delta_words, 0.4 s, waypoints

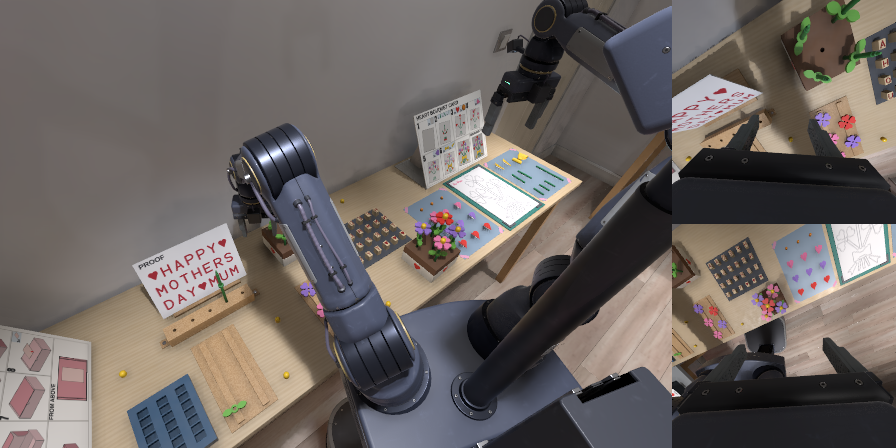R 418 402 710, 0 100 0, 95 0 30, 110. L -181 717 644, 0 100 0, 100 0 9, 70. Base. Camera 924, 3 73 69, 100 -4 0

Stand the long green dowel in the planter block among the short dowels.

R left 1 tipaway 0 L left 98 up 10 near 122 ccw 18 B500500500
